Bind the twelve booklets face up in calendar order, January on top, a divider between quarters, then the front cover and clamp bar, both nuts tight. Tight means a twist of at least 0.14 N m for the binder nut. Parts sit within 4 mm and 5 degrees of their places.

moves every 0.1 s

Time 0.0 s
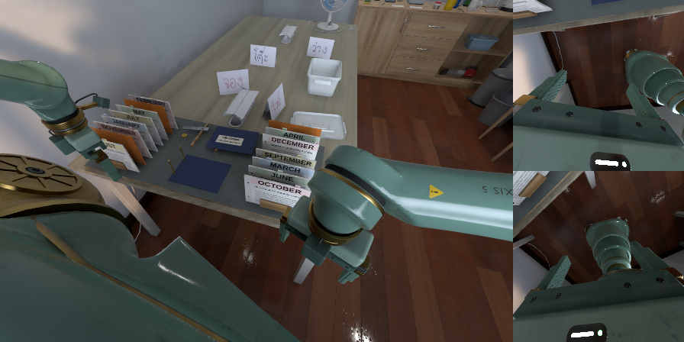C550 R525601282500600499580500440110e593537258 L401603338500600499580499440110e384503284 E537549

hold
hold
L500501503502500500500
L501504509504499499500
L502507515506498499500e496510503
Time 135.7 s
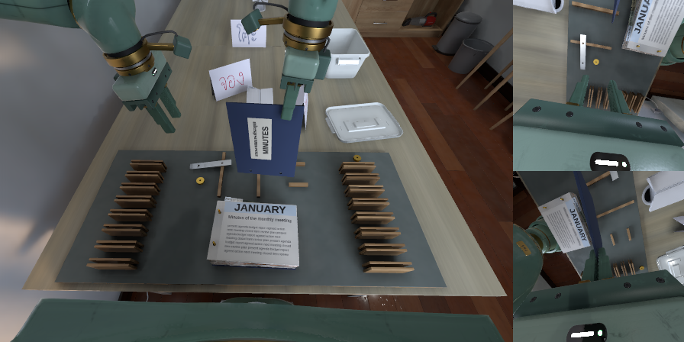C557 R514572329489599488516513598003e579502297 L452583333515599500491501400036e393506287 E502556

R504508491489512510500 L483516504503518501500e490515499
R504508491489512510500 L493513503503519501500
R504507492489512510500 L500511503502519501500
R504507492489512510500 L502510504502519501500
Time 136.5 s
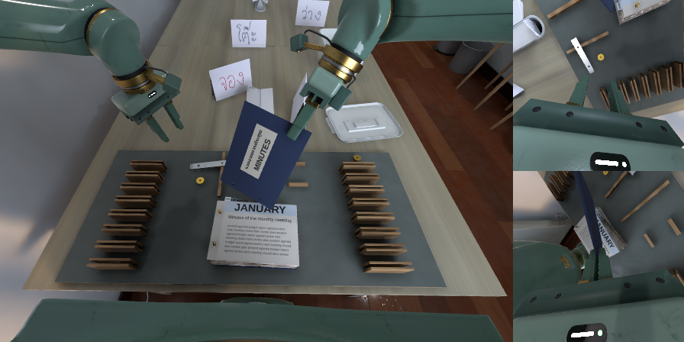C557 R517580322454583468539551576003e598518295 L449593337513599499439507421036e393513290 E502556

R504510488490512511500 L504509503502519500500
R504510487490512511500 L504509503503519500500
R503510486491512511500 L504509504503519500500
R503511484491513511500 L504509503503519500500
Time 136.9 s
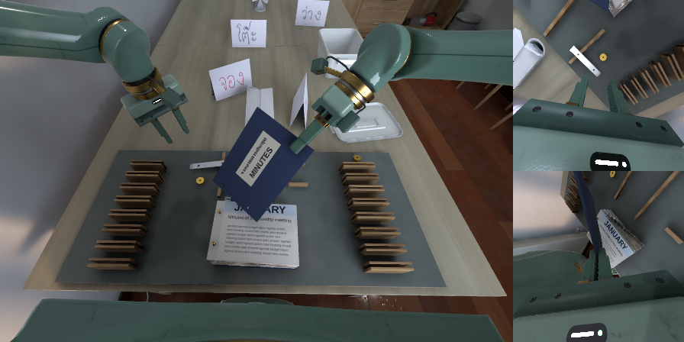C557 R518584317436569467542568560003e608528290 L451597338513599498419510442036e395515292 E502556

R504512483491513511500 L504509503503520500500
R504513482491513511500 L504509503502520500500
R504514481492513511500 L504509504502519500500
R504515479493513512500 L503509503503519500500
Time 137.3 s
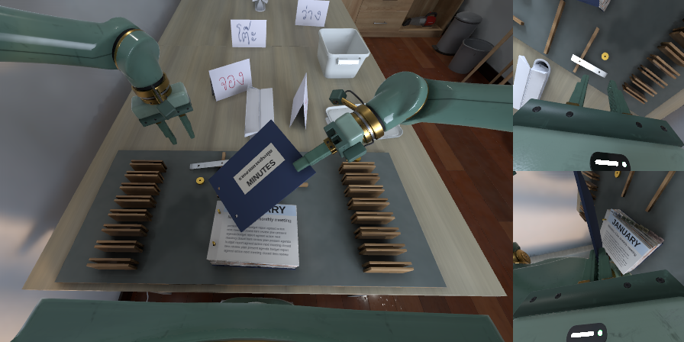C557 R520590309420554474541581542003e618538281 L452601340513599498406511469036e398518295 E502556

R504516477493513512500 L503509503503519500500
R503512482494510509500 L503507502502515500500
R501506491 L502503501
hold
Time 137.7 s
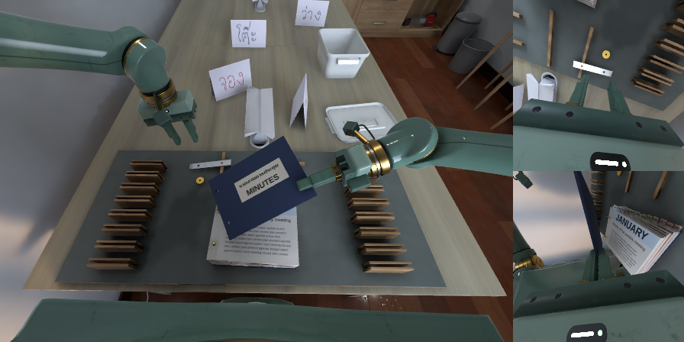C557 R521595303411542483536589530003e624546272 L454604341513599498401512489036e399520296 E502556

hold
hold
R502507489498506506500 L502503501501508501500
R504515479495512511500 L503508503502516501500
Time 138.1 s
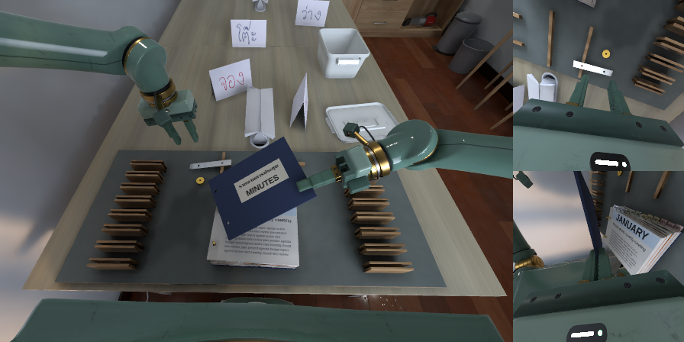C557 R521597301409539484534590528003e626547270 L454605341512599498401512493036e400520297 E502556

R505518473493514512500 L504510503503519500500
R505518473493514512500 L504509503503519500500
R504519473494514512500 L503509503503520500500
R505519474494514511500 L504509504503520500500
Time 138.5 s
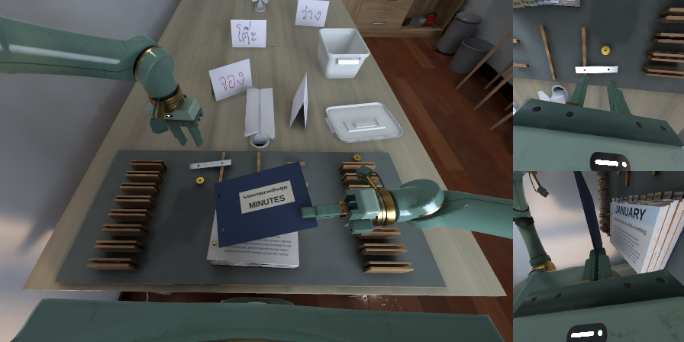C557 R523605290402522502522597512003e631558255 L455609343511599498403511522036e402523299 E502556

R505520474494514511500 L504509504502519500500
R505521475494513511500 L504509503502519500500
R504518483496508508500 L504509503503519500500
R501514492499504504500 L504509504503519500500
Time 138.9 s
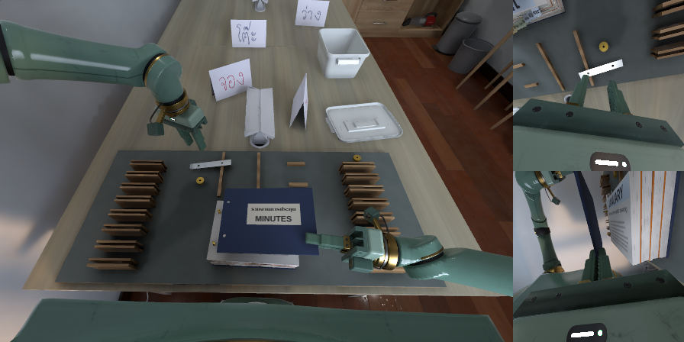C557 R526613281402509518509600502003e631566242 L457613345511599498414510550036e405526301 E502556

R500508498500501501500 L503509504502519500500e508503504
R500503499 L503510504502519500500
L504509503503519500500
L504509503503519500500
